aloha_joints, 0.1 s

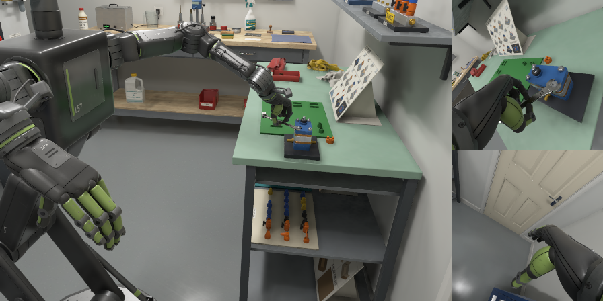R joints 113 106 -86 123 -93 79 -163, 342 -449 1138, 1 -1 -100, 100 0 1, 96, tips 15 -12 123, 21 106 124, 4 106 125, -13 107 122, -28 104 102. L joints 96 57 -117 81 52 -67 97, 568 480 950, 4 7 -100, -54 -84 -8, 2, tips 18 -33 107, 20 -56 109, 7 -43 64, -10 -41 57, -21 -38 54. Torso joints 474. Base. Camera 638 -852 1489, -18 88 -44, 98 21 2
[1.669, 0.989, -2.042, 1.418, 0.906, -1.176, 1.700, 0.02, 0.018, -0.033, 0.107, 0.020, -0.056, 0.109, 0.007, -0.043, 0.064, -0.010, -0.041, 0.057, -0.021, -0.038, 0.054, 1.972, 1.846, -1.509, 2.146, -1.620, 1.382, -2.841, 1.00, 0.015, -0.012, 0.123, 0.021, 0.106, 0.124, 0.004, 0.106, 0.125, -0.013, 0.107, 0.122, -0.028, 0.104, 0.102, 0.474, 0.000, 0.000, 0.000]

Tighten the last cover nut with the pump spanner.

[1.668, 1.015, -2.039, 1.411, 0.899, -1.100, 1.610, 0.01, 0.018, -0.036, 0.104, 0.020, -0.047, 0.104, 0.007, -0.043, 0.064, -0.010, -0.041, 0.057, -0.020, -0.039, 0.054, 1.972, 1.846, -1.509, 2.147, -1.620, 1.383, -2.840, 1.00, 0.015, -0.012, 0.123, 0.021, 0.106, 0.124, 0.004, 0.106, 0.125, -0.013, 0.107, 0.122, -0.028, 0.104, 0.102, 0.474, 0.000, 0.000, 0.000]
